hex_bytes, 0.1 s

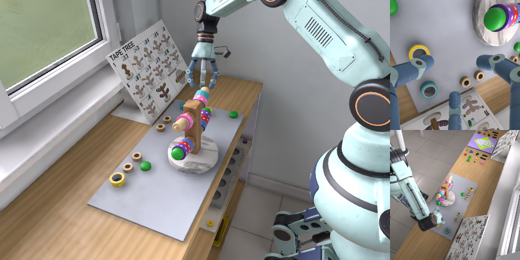R 23 551 943, -7 88 -46, -87 -28 -40, 62, tips 0 -39 147, 34 20 147, -34 20 147. Base. Camera 708, 0 63 78, 100 1 0

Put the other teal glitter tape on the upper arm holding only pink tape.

74180B8648847737A68F8800800800800800800800800800800800800
